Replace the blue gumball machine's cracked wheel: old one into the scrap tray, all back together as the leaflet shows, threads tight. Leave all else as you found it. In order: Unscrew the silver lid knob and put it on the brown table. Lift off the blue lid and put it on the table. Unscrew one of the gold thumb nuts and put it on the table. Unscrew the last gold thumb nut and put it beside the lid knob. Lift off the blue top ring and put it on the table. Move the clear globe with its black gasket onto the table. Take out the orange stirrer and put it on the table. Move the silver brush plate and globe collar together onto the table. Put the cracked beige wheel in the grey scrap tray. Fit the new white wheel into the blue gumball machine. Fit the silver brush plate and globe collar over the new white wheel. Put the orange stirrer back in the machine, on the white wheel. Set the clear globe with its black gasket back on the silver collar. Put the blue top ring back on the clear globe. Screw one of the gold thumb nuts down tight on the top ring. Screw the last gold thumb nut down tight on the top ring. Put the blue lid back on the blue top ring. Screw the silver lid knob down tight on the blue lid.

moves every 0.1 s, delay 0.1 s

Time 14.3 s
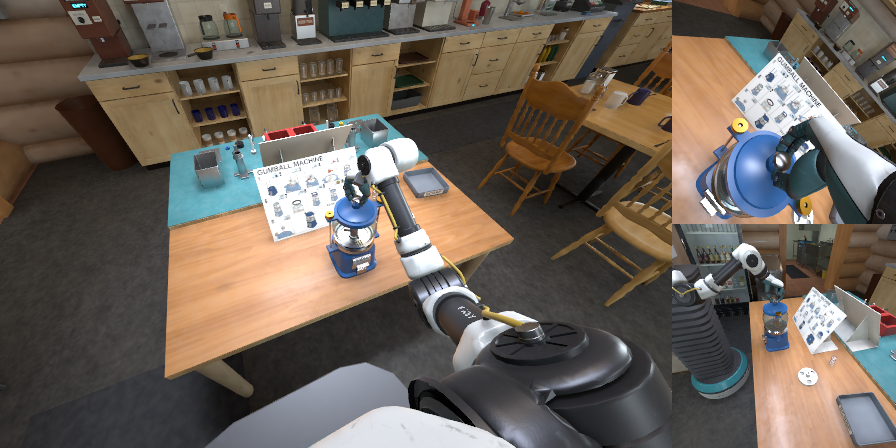C548 R516629389501600499429501570023t515528623i524567625m506566624r490542556l478541551e551613303 E475548

R497498498500442501500t504528489i498484495m500489496r500501500
R498498498500446501500t505530489i497483495m500488496
R498498498500451500500i497483495
R498498497500458500500t505529489i497484495m500489496
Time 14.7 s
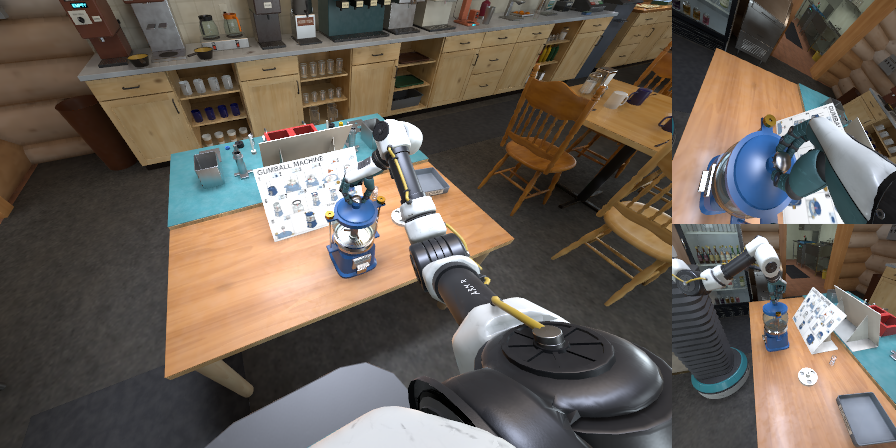C548 R516629389501600500400501502022t515528624i524566625m505565624r490543556l478542551e548600316 E475548

R498499497500468500500t504526491i498485496m500491497
R498499497500480500500t503523493i499488497m500493498
Rt502520494i499489497m501495498
R499499497500497499500t501518495i499490497m501496499
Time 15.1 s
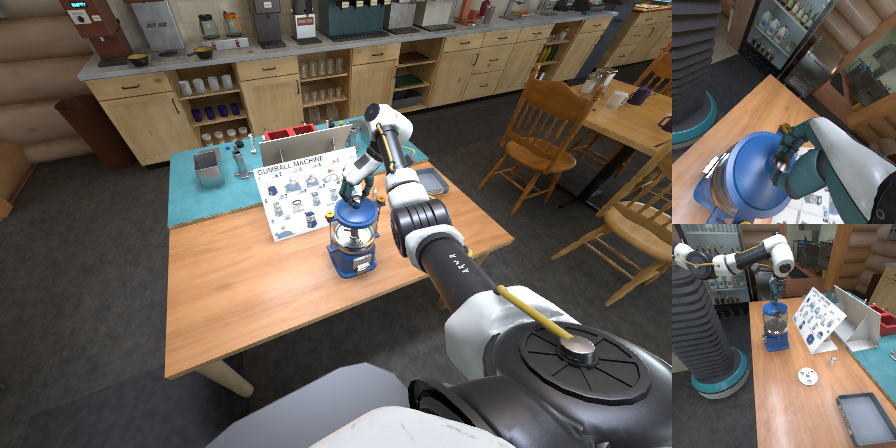C548 R516629389500600500409500458022t516528624i523566625m505564624r490543556l478542551e538587324 E475548

R499499497t501515496i499492498m501498499
Rt501514496
Rt501510498i499494499m500498500
Rt500504500i499498500m500499500
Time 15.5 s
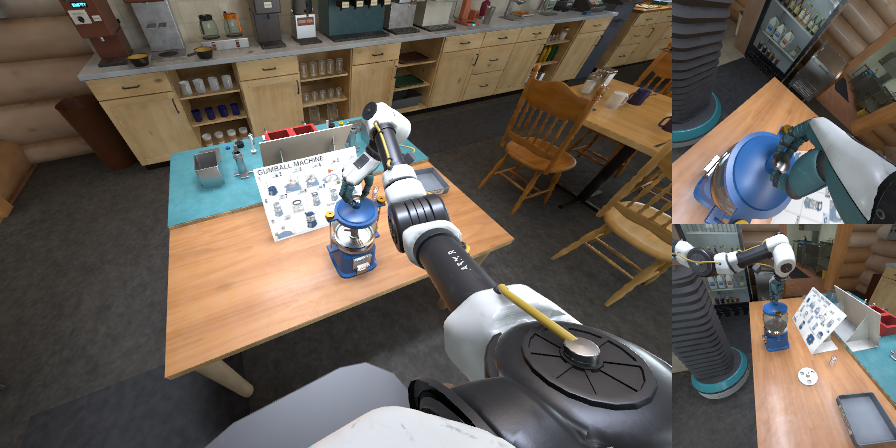C548 R516629389500600500411500455024t515527624i524566625m506565624r490543556l478542551e537586325 E475548

R499499497500504499500t500499500i500501500m500501500
R499500497500517499500t500497500i500503500m500503500
R500500498500530500500t500496500i500506500m500506500
R501499497500538500500t501495500i500506500m500507501r500498503l501498502
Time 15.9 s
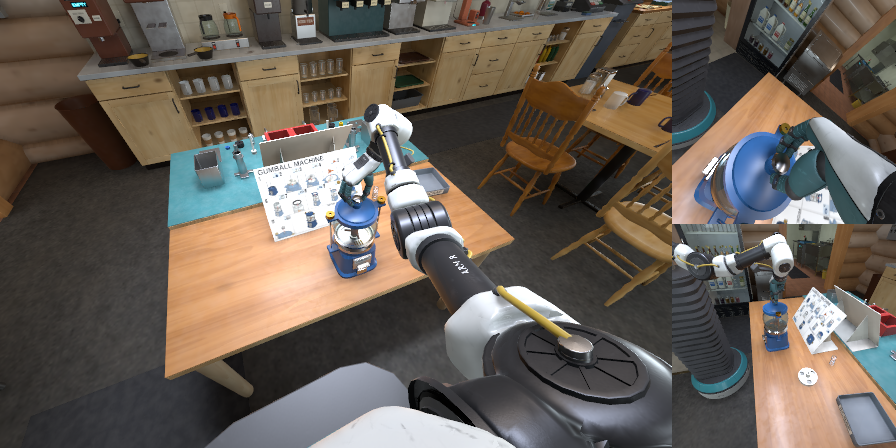C548 R516629389501600500405501467029t515523625i524568625m506566625r490543556l478542551e539589323 E475548

R501498498500545500500t501496500r500497504l500499503
R500498498500552500500t500498500i500502500r500499505l501498506
R499498498501558500500m500502500r500499503l500499503
R498498498501561500500r500500502l501498503
